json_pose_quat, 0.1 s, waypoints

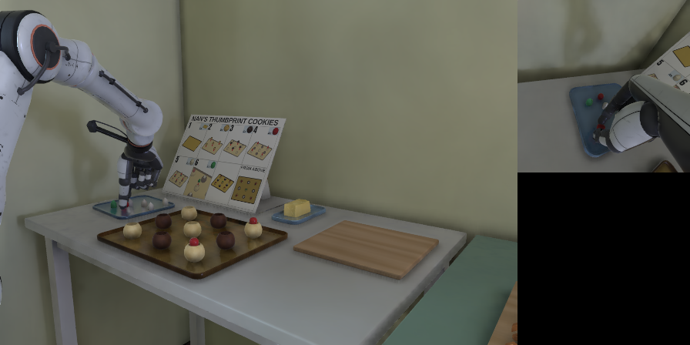R 638 396 43, -16 20 -97, 78 63 0, 1, tips 21 50 177, 23 82 178, 9 63 93, -14 59 82, -31 59 74. Base. Camera -85 -568 343, 81 56 -19, 57 -82 -1
{"arm": {"position": [0.638, 0.396, 0.043], "rotation": [0.116, -0.428, -0.895, -0.055], "gripper": 0.001, "thumb": [0.021, 0.050, 0.177], "index": [0.023, 0.082, 0.178], "middle": [0.009, 0.063, 0.093], "ring": [-0.014, 0.059, 0.082], "little": [-0.031, 0.059, 0.074]}, "base": [0.000, 0.000, 0.000]}

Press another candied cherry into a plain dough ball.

{"arm": {"position": [0.636, 0.398, 0.047], "rotation": [0.037, -0.431, -0.901, -0.016], "gripper": 0.000, "thumb": [0.022, 0.063, 0.173], "index": [0.024, 0.070, 0.174], "middle": [0.009, 0.063, 0.090], "ring": [-0.014, 0.059, 0.080], "little": [-0.030, 0.059, 0.073]}}
